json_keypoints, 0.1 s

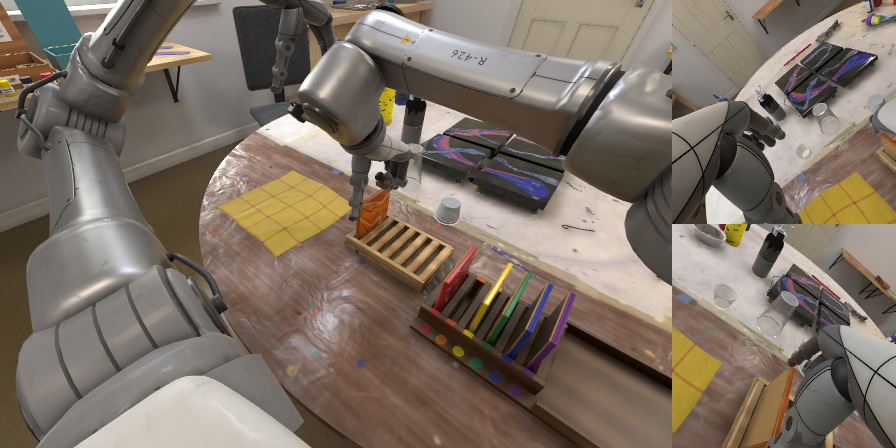R 460 353 93, 0 0 -100, 100 5 0, 74, tips 9 -11 133, 16 113 134, 7 47 80, -11 43 71. L 445 507 262, 0 0 -100, -100 0 0, 104, tips 9 10 133, 25 -112 135, 7 -113 135, -11 -113 131. Base. Head 48 40. Camera 110 67 412, 51 56 -65, 74 -67 0
{"right": {"points": [460.0, 353.3, 212.6, 412.6, 350.7, 92.8, 506.8, 355.3, 92.5], "thumb": [8.7, -10.6, 132.9], "index": [16.3, 112.6, 134.1], "middle": [6.7, 47.2, 80.0], "ring": [-10.7, 43.3, 71.3]}, "left": {"points": [445.0, 507.2, 382.5, 382.8, 507.1, 262.6, 506.5, 507.0, 262.3], "thumb": [8.8, 9.9, 133.1], "index": [24.9, -112.5, 134.8], "middle": [6.5, -112.6, 135.3], "ring": [-11.4, -113.2, 131.3]}, "base": [0.0, 0.0, 0.000], "head": [0.839, 0.706]}

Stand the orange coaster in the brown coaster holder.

{"right": {"points": [459.6, 353.6, 212.9, 412.6, 351.4, 92.9, 506.8, 355.9, 92.9], "thumb": [8.1, -10.8, 133.6], "index": [16.3, 112.8, 134.4], "middle": [6.8, 47.3, 79.7], "ring": [-10.7, 43.3, 71.4]}, "left": {"points": [444.7, 507.3, 382.6, 382.6, 507.1, 262.7, 506.3, 507.1, 262.5]}}
